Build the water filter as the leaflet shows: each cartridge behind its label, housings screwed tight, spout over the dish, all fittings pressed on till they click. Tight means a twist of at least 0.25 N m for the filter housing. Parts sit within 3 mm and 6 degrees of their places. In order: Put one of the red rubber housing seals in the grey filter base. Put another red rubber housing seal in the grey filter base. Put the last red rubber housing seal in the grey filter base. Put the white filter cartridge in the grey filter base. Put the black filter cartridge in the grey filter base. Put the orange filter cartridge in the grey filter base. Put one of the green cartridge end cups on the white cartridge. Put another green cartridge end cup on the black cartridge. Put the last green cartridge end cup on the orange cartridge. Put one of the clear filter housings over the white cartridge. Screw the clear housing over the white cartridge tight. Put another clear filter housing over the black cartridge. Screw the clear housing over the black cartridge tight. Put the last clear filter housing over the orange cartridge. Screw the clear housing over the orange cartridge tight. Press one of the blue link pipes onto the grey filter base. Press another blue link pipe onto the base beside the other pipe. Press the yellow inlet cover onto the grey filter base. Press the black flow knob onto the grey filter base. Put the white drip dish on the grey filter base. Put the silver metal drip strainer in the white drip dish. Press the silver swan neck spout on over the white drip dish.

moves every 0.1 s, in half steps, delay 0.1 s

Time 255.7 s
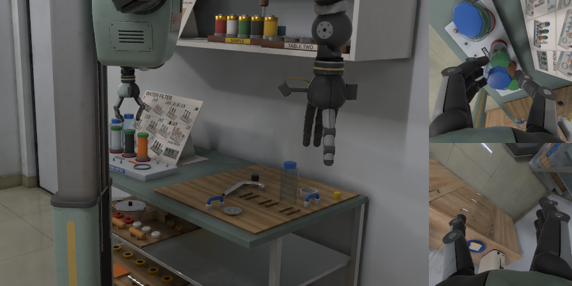C513 R552559506499600500504500600126t500425645i523574647m500574647r477574647e506458458 L409601787503600496597498524053t500534645i523472646m500463647r477469646e442529713

L498516499
hold
hold
hold
hold
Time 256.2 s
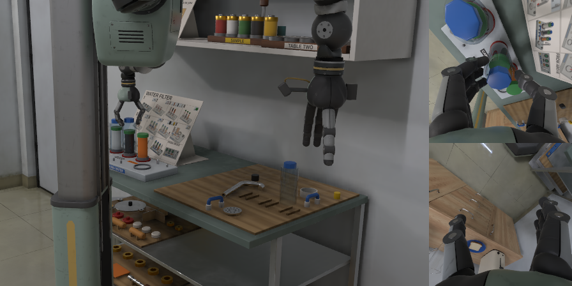C513 R552559506499600500504500600126t500425645i523574647m500574647r477574647e506458458 L409604787503600497597498524053t500534645i523472646m500463647r477469646e443529713

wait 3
L497500498501500498500
L497502498
L497504498
L498504499
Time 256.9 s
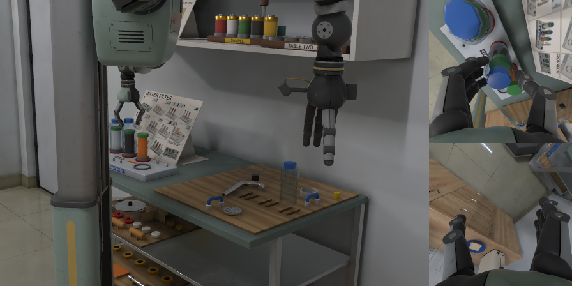C513 R552559506499600500504500600126t500425645i523574647m500574647r477574647e506458458 L409605787503600497597498524053t500534645i523472646m500463647r477469646e442529713

L498506499
L500504497
hold
hold
